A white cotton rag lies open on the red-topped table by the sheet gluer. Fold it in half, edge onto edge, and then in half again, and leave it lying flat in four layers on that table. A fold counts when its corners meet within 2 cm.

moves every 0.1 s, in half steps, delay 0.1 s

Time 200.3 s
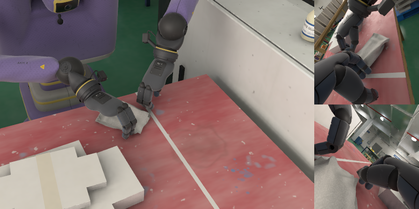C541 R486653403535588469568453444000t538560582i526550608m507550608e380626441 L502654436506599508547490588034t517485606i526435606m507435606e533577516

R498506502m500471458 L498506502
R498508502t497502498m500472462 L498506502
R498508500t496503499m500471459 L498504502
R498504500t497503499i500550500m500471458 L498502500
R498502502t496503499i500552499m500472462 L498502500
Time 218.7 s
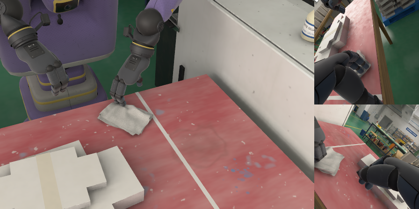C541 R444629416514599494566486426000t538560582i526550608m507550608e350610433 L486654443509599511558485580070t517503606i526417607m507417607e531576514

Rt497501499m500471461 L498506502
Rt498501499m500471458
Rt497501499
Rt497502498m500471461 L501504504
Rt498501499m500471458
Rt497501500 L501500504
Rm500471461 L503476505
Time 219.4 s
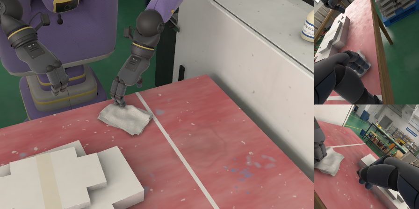C541 R444629416514599494566486426000t538560582i526550608m507550608e350610433 L486655443508599511558486580070t517503606i526417607m507417607e531576514

Rm500471458 L507448503
Rt497502498i500550500 L525432492
Rt498501498i500549500m500471461 L543434480500502500500
Rt497501499i500549501m500471458 L555444471e503502503
Rt498501500 L560452468500498502500e497502495
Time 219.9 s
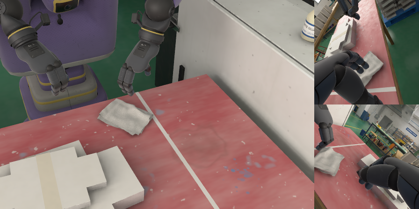C541 R445629416514599494566486426000t538560582i526550608m507550608e350610433 L493641440509599511559486580070t517503606i526417607m507417607e533573517

Rt497501500m500471461 L564456465501494504500
Rt497501498m500471458 L565462463503492505500
Rt498502498i500549501 L567468460504492507500
Rt498502497i500548501m500472459 L563474463504492507500
Rt497502499m500471458 L536484479501494504500
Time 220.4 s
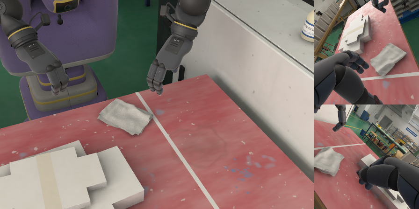C541 R445629416514599494566486426000t538560582i526549608m507549608e350610433 L512631428503599514555486583070t517503606i526417607m507417607e531576514

Rt497501499i500549501m500471461 L511494495
Rt497502498m500473460 L500496502
Rm500472462
R502498502 L497498503
R524504497491494496500t497502499m500473462e514502499 L484506504500502498500
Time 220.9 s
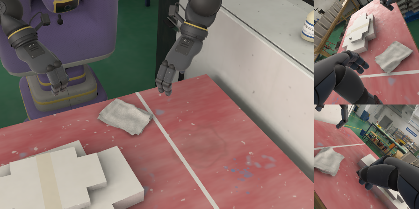C541 R445629416514599494566486426000t538560582i526549608m507549608e350610433 L515631426502599514553487584070t517503606i526417607m507417607e530578512

R546512494484486491500t498501499m500471461e523510501 L472512504499504496500
R552520494481484490500t498501500m500471458 L468518503499504496500
R548526495479484490500t498502498 L467522501497504497500
R546530496479484490500t498502499m500472459 L469528501497504497500e491506488
R545534498479484490500t497501499i500550501m500473460 L471530500499504496500
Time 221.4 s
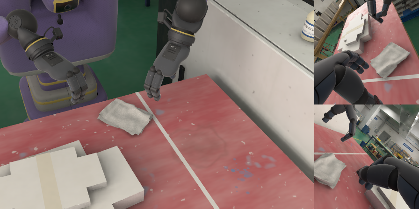C541 R457634413523595481573470438000t538560582i526549608m507549608e355614433 L508636427505599513556486582070t517503606i526417607m507417607e530578511

R541538499479484488500t497502498m500471461 L471532498499504496500
R541540499481484490500m500471458 L473536498497504497500
R539544499484488491500m500471461 L475538497497504497500
R537546502488492492500t497502499m500472458 L477540497
R530546504t498501499 L478538495
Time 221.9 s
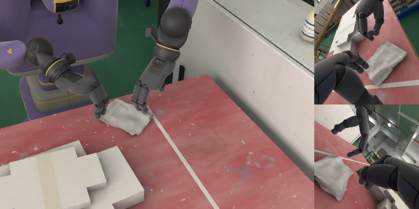C541 R469646412534589469577455455000t538560582i526549608m507549608e360623436 L501646425509599511558486580070t517503606i526417607m507417607e527581508

R521540503498498498500t497501499m500472459 L485534495
R511522504t497502498m500473460 L492518500
R502504502500500500500m500471461
Rm500471458
Rt497501499i500549501m500471461
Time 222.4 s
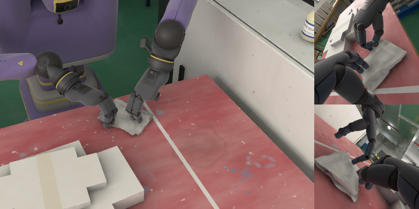C541 R473653412535588468577453457000t538560582i526549608m507549608e364629439 L498652425509599511558486580070t517503606i526417607m507417607e526585506

R498498500t497502498m500472458
R498500500t497501500e501494496 L498500502
R498502498m500472459 L498504502500502500500
R498500498t497501499m500473460 L498506502e492502494
R498502500t498502498i500548501m500471461 Le492500494
Rm500471458 L498498502
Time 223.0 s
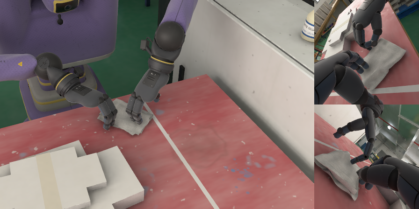C541 R473654411535588468577453457000t538560582i526549608m507549608e364628439 L498654425509599511559486579070t517503606i526417607m507417607e525585506

Rt497502497m500472462
Rt497502498
Rt497502499i500548501m500473462
Rt498501499i500549501m500471461
R498498502t498501500m500471458
R498500502
R498502502t497501500m500472459
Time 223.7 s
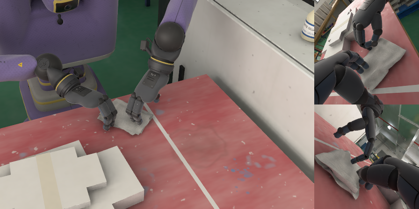C541 R473655411535588468577453457000t538560582i526549608m507549608e364628439 L498654425509599511559486580070t517503606i526417607m507417607e525585506

Rt497502498m500472458
Rt496502500i500555498m500472461
Rt496503499i500559496m500472458
Ri500564493m500472461
Rt496502500i500568489m500472458
R498500502t495503499i500571486m500471458
Rt495503499i500573482m500469461
Ri500574479
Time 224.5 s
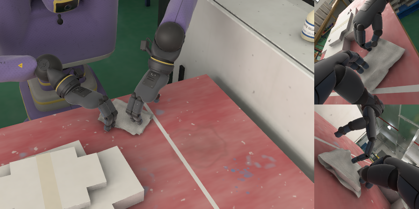C541 R473655411535588468577453457000t537562582i526553609m507553609e364629439 L498654425509599511559486580070t517503606i526417607m507417607e525585506

R500500500t495503499i500575477 L498500502498500498500
Rt494503499i500576475 L498504502
R498500502t495503498 L498504502
Rt495502498 L498504502
Rt495503497 L498502502
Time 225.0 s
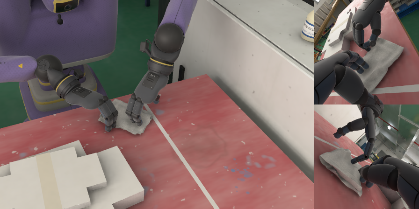C541 R473656411535588468577453457000t537565582i526555609m507555609e364629439 L498655425510599510559486580070t517503606i526417607m507417607e525585506

R500502502t495502499
Rt495500500
hold
Rt495501500
Rt495500501
Rt495501499
Rt495501499 L501502504500498500500
Rt495502498 L503500505500496500500
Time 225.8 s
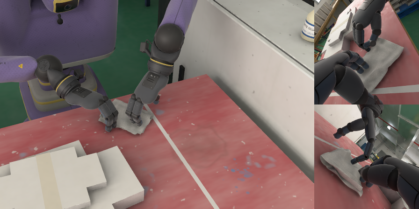C541 R473656411536588468577453457000t537564583i526556609m507556609e364629439 L498655425509599510559487580070t517503606i526417607m507417607e526586506

Rt495503496 L503500505
Rt495501499 L503500505502498500500
Rt495500501 L504500507502496500500
Rt495501500 L506500507
L506500507500496498500
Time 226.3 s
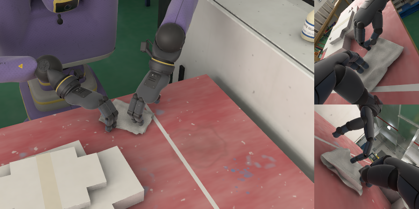C541 R473656411536588468577453457000t537564583i526556609m507556609e364629439 L499655425508599510556487582071t517503606i526416607m507416607e526585507

Rt495501500 L506500507500496498500m500501500
Rt495501499
Rt496501500
R498500500t495502498
Li500501500
Rt495502497
Rt495501499
L497500503m500501500
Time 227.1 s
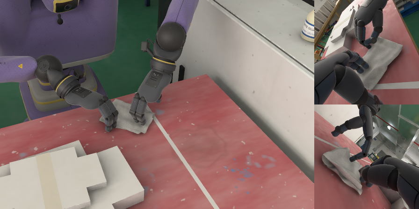C541 R473656411536588468577453457000t537564582i526556609m507556609e364629439 L500655426509599510555487583070t517503606i526417607m507417607e527585507

Rt495501500 L494500499502502500500
R498502500 L491498498502504500500
L489500498500506500500m500501500
Rt496500501 L490500500500506500500
Rt496501499 L490498500
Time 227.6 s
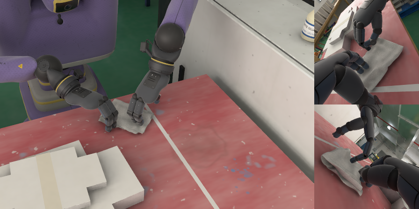C541 R473656411536588468577453457000t537564583i526556609m507556609e364629439 L499655425509599510557487581069t517503606i526418606m507418606e526585507

Rt494502499 L492498500502502498500
Rt495502499 Lm500499500
Rt495503497 L498500500500502500500
Rt495502498 L498500502
Rt494501499 Li500499500
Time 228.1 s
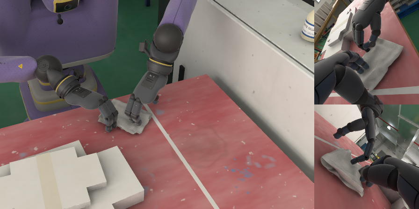C541 R473656411536588468577453457000t537565583i526557609m507557609e364629439 L498655425509599510559487580069t517503606i526418606m507418606e526586506

R500500502t495502498 Li500498500
R500494502t496500500 L498492502
R498486500t495501499 L498484502m500498500
R494476501t495500500 L503474503m500499500
R489468505i500552494 L509468504i500500499
R491476504t496502499i500545498 L507476505i500501500m500501500
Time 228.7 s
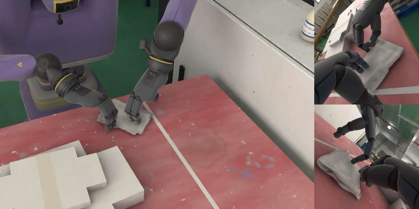C541 R473654411535588468577453456000t537564583i526557609m507557609e364628439 L498653425509599510559486580071t517503606i526416607m507416607e526585506

R497490503t494502499i500543498 L503490503
Rt495502499i500543499
Rt495502497
Rt496503496
R505496503 L499496486502496500500
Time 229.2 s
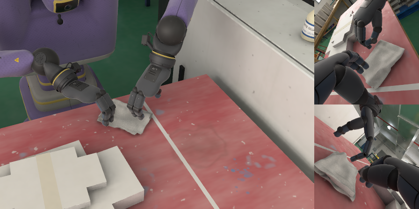C541 R472651412535588468577453457000t537563583i526555609m507555609e363627438 L499650425509599510559486580070t517503606i526417606m507417606e527584507

R512496506t496500500 L499498467504492499500
R516498507t496501499i500545499 L495500458505492497500
R520498506498500498500t496501499 L495502458507490496500
R518504506t497501498 L494508466
R513512505t497500499 L495516479
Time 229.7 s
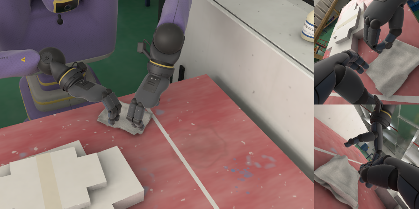C541 R476651413536587467577453457000t537562583i526554609m507554609e366627439 L499651415510598516553481583070t517503606i526417606m507417606e517587499

R510510506t497501498 L498514490
hold
Rt496501499i500546499
hold
Rt497502498
hold
Rt497502498
Rt497501499
Rt497501498
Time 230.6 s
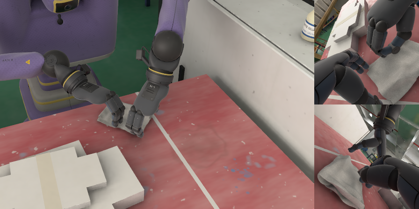C541 R478653413536587467577452457000t537561582i526554609m507554609e368629440 L499654413510598516553481583070t517503606i526417606m507417606e512591496

Rt497501499
Rt497502498
hold
L499498504
Ri500547499 L499504506
L497508507
Rt497501498 L497508505
L498504502
Rt497501499 L499504504
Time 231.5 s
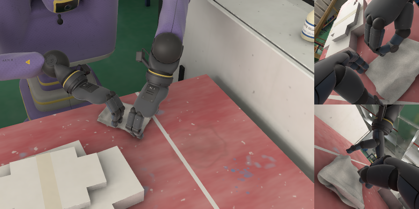C541 R478653413536587467577452457000t538561582i526552609m507552609e368629440 L498655413510598516552481583070t517503606i526418606m507418606e513591496

Rt497501498 L499504504502500500500i500499500
Rt497501499 L499502504m500499500
hold
hold
Li500498500
R500502500
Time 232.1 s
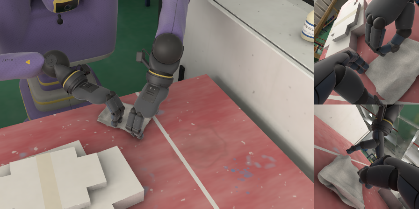C541 R478653413536587467577453457000t538560583i526552609m507552609e368629440 L498655413510598516553481583069t517503606i526418606m507418606e512592496

R498504500t497502498
R498504502
R497502503t496502500 L499500504
R497502503i500548500
Rt496503498
